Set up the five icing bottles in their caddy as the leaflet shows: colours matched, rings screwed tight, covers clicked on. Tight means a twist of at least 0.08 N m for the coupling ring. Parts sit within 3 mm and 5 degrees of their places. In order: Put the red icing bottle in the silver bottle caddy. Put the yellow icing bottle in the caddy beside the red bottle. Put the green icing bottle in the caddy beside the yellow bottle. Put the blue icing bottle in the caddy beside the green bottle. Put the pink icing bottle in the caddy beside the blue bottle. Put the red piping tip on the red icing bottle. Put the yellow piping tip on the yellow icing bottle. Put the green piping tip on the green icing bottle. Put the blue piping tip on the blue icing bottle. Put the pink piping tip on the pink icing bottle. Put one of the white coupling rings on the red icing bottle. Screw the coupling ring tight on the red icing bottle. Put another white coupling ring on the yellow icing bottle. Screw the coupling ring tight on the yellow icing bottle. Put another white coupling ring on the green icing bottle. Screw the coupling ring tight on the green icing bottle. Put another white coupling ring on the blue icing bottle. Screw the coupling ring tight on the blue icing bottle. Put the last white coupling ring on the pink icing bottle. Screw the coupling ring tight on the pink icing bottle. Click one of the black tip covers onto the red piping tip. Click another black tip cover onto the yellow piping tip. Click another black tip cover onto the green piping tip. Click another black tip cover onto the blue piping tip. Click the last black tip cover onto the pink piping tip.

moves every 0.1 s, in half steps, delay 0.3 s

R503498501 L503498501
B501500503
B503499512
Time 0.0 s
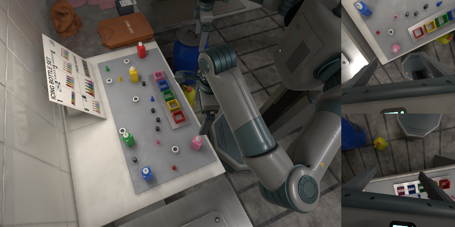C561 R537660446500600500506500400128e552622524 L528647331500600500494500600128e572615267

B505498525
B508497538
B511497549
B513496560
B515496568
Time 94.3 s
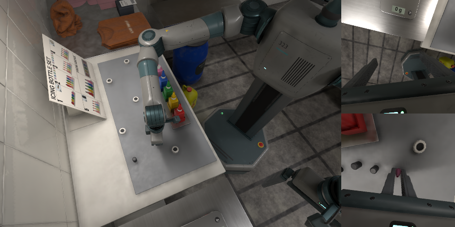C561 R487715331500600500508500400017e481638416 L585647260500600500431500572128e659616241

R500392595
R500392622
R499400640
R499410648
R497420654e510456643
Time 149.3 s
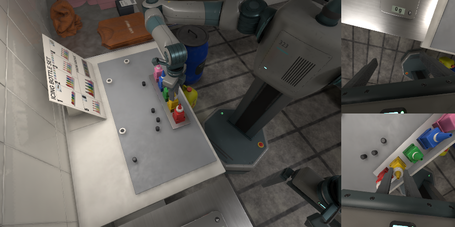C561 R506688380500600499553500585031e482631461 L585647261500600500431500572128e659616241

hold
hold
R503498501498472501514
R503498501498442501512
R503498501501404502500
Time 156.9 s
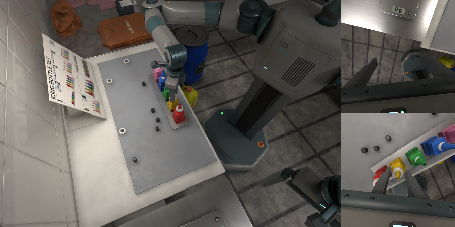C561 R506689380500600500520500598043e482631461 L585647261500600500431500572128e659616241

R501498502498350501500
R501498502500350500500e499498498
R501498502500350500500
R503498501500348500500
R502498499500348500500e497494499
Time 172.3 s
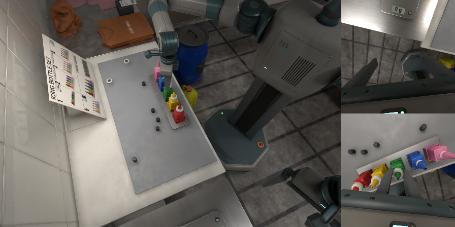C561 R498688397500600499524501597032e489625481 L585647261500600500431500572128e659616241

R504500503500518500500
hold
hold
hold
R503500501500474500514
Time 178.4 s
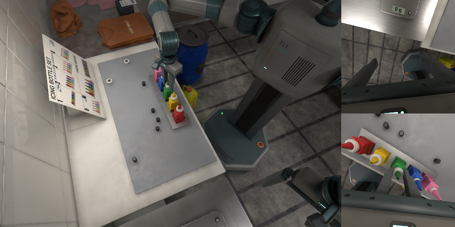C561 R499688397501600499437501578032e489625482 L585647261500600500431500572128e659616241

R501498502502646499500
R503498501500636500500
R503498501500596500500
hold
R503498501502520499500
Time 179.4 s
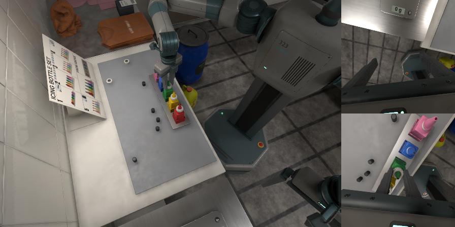C561 R499688397500600500572500569032e489625481 L585647261500600500431500572128e659616241

R503498501500402500500e497494495
R502498499500376500500
R500498500500360500500
R501496502498352501500
R503498501500350500500
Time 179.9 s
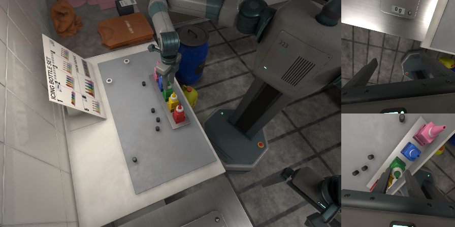C561 R499688397500600500552500585043e488625481 L585647261500600500431500572128e659616241

R503498501500350500500
R502498499500350500500
R502498499498348501500e499496498
R503498501498348501500
R503498501498348501500
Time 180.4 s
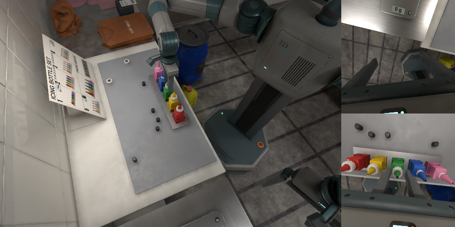C561 R499688397500600500455500589043e488625481 L585647261500600500431500572128e659616241

R503498501500350500500
R503498501501350502500
R503498501501350502500e497498495
R503498501500348500500
R503498501500348500500
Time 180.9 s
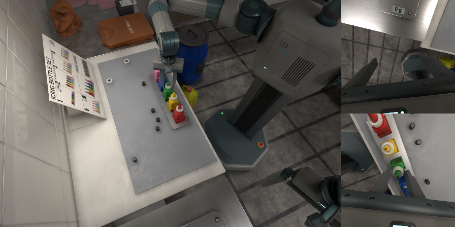C561 R499688397500600500400500504043e489625481 L585647261500600500431500572128e659616241

R501498502500348500500
R500498500500350500500
R500498500500350500500e497496499
R502498499500350500500
R503498501501350502500
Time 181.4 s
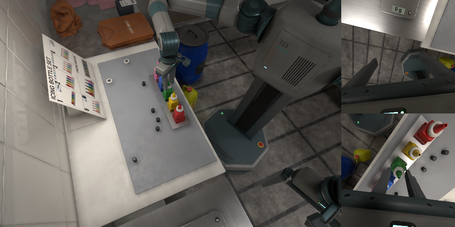C561 R499688397500600500448500414043e489625481 L585647261500600500431500572128e659616241

R503498501501348502500
R503498501500348500500
R503498501500352500500
R503498501500384500500e498498496
R503498501500424500500
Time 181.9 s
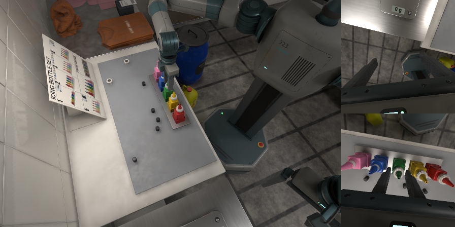C561 R499688397500600500549500413043e488624481 L585647261500600500431500572128e659616241

R503498501500462500500
R503498501500484500500
hold
hold
hold
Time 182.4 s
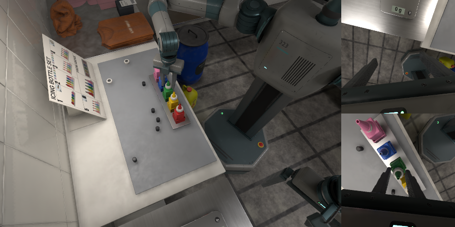C561 R499688397500600500595500470043e488624481 L585647261500600500431500572128e659616241

R502498499498510501484
R502498499500524500500
R503498501500550500500
R501498502500578500500
R501498502500608500500
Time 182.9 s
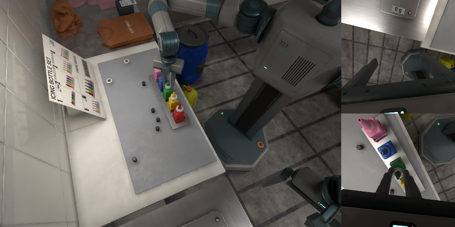C561 R499688397500600500595500470032e488624481 L585647261500600500431500572128e659616241

R501498502500630500500e499500498
R503498501501644502500
R501498502501650502500
R503500501500650500500
R501500502500650500500e498500496
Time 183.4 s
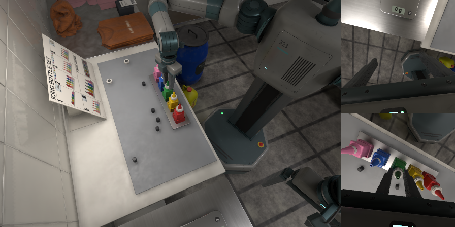C561 R499688397501600499558499418032e489624481 L585647261500600500431500572128e659616241

R501500502500650500500
R501500502502652499500
R501500502502652499500
R502500504502652499500
R502500504500650500500e498498496
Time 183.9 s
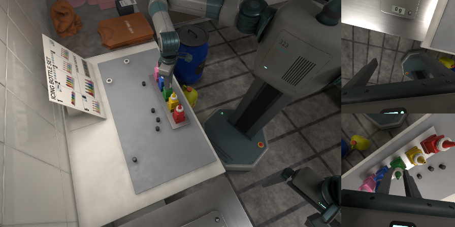C561 R499688396500600499457499410032e489624481 L585647261500600500431500572128e659616241

R504500503500650500500
R504500503500650500500
R503500501500652500500
R501500502500652500500
R501500502500652500500
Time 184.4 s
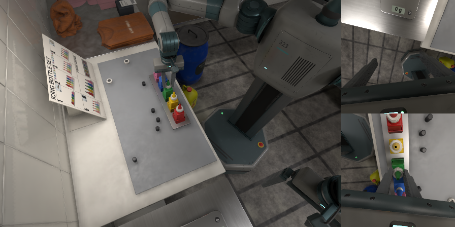C561 R499688397500600500400500493032e489624481 L585647261500600500431500572128e659616241

R501500502500652500500e498496496
R501500502500650500500
R501500502500650500500
R501500502502650499500
R501500502502650499500
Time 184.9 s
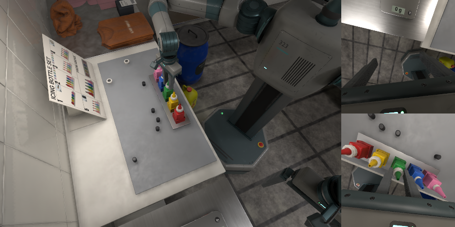C561 R499689397500600499446501584032e489625481 L585647261500600500431500572128e659616241

R501500502502648499500
R503498501503636501500
R503498501503596501500
R503498501500552500500
R503498501500520500500
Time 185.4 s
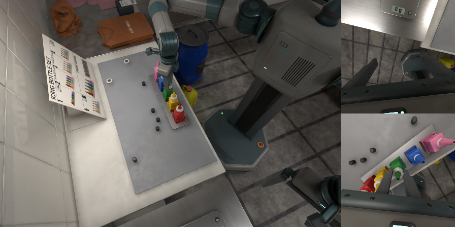C561 R499689397500600499546501589032e489625482 L585647261500600500431500572128e659616241

hold
hold
hold
R503498501500472500515
R503498501500442500511e498494496
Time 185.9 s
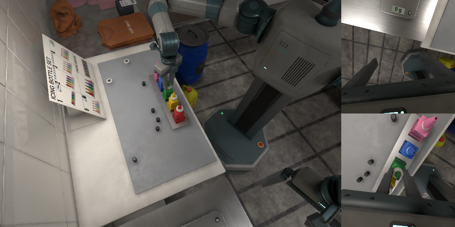C561 R499689397500600500572500569032e489626481 L585647261500600500431500572128e659616241

R503498501500402500500
R503498501500376500500
R503498501501360502500
R503498501501352502500
R503498501500350500500
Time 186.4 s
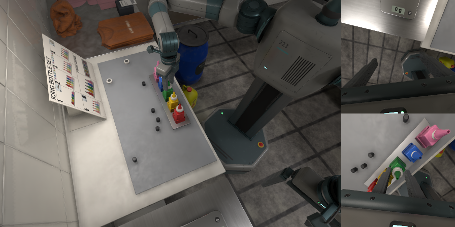C561 R499689397500600500545500590043e489625481 L585647261500600500431500572128e659616241

R503498501500348500500e498498496
R501498502500350500500
R500498500498350501500
R502498499500350500500
R502498499500348500500e497496499
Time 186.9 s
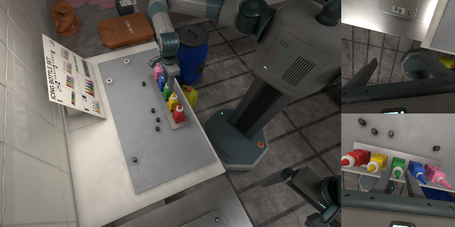C561 R499689397500600500445500584043e488625481 L585647261500600500431500572128e659616241

R503498501500348500500
R503498501500348500500
R503498501500350500500
R503498501500350500500
R503498501500350500500
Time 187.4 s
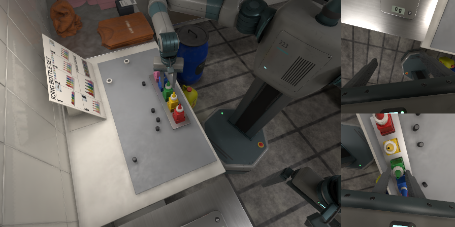C561 R499689397500600500400500493043e488625481 L585647261500600500431500572128e659616241

R503498501500348500500e498496501
R503498501500350500500
R500498500500356500500
R502498499500374500500
R502498499500416500500
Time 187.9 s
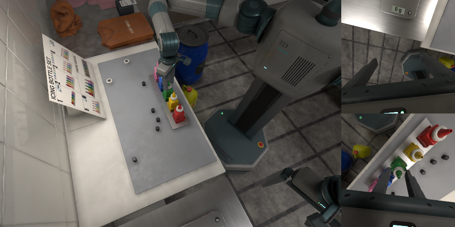C561 R499689397500600500458500409043e488625481 L585647261500600500431500572128e659616241

R503498501
hold
hold
hold
R503498501500510500481
